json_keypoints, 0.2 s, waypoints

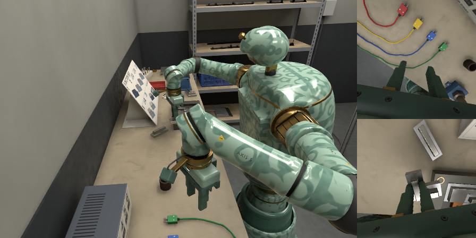R 438 -203 113, 1 0 -100, 32 -95 0, 13. L 398 385 210, 0 0 -100, 46 -89 0, 40. Base. Camera 445 772 662, -2 -87 -50, -100 4 -4
{"right": {"points": [437.3, -203.3, 233.0, 432.6, -187.7, 113.0, 443.2, -219.2, 113.1]}, "left": {"points": [398.3, 386.0, 330.0, 412.3, 358.7, 210.1, 384.7, 412.1, 209.9]}, "base": [0.0, 0.0, 0.000]}

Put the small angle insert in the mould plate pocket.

{"right": {"points": [364.6, -279.3, 233.0, 363.4, -270.0, 112.9, 365.4, -290.4, 113.1]}, "left": {"points": [398.5, 385.9, 330.0, 412.3, 358.6, 210.1, 385.1, 412.2, 209.8]}, "base": [0.1, 0.5, 0.000]}
